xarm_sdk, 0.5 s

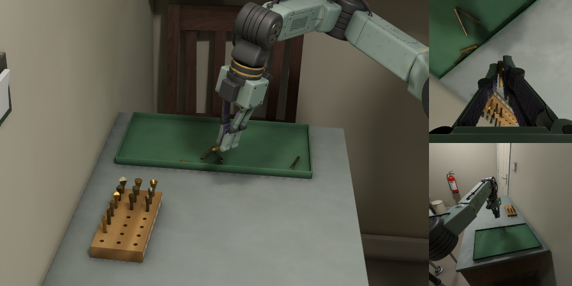R 671 15 102, 20 2 -98, -77 62 -14, 7. Base. Camera 635 1270 790, 4 -87 -49, -100 -7 4
arm.set_servo_cartesian([670.6, 14.5, 101.8, -171.9, 8.1, -127.5])
arm.set_gripper_position(49)
base.move(0.0, 0.0, 0.0)

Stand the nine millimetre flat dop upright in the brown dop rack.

arm.set_servo_cartesian([695.4, 44.2, 103.5, -163.0, 8.8, -107.0])
arm.set_gripper_position(0)
base.move(0.1, 0.0, 0.0)
